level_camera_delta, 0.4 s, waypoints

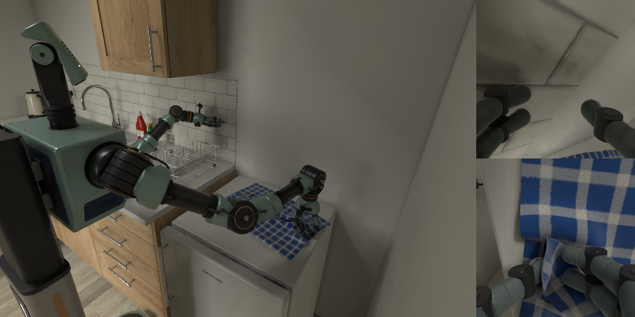R 271 650 784, 0 100 0, -81 0 58, 11, tips 0 -14 145, 12 13 146, -12 14 146. L -90 381 1311, 94 25 25, 34 -45 -83, 43, tips 0 31 145, 12 -29 147, -12 -30 147. Camera 683, 1 41 91, 100 -2 0

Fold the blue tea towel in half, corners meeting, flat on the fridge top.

R500496500500500500501t500499500i500501501m500500501 L500500500499500500501t500501500i500500500m500499500
